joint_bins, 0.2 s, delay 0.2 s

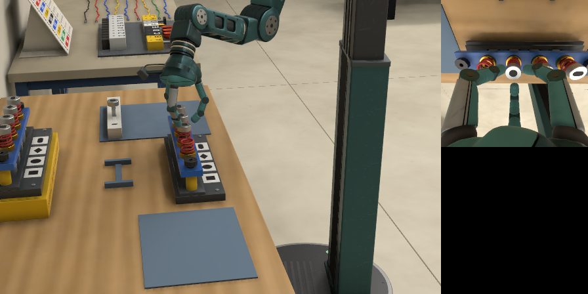R joints -48 23 87 14 -73 160, 387 385 997, 0 1 -100, -36 -93 0, 38, tips 0 -27 152, 23 13 152, -24 14 152. Torso joints 832. Base. Camera 270 2016 1627, 1 -92 -40, -100 -1 -1

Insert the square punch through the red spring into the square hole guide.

151 124 138 133 121 122 89 128 128 128 128 128 128 128 128 128 128 128 128 128
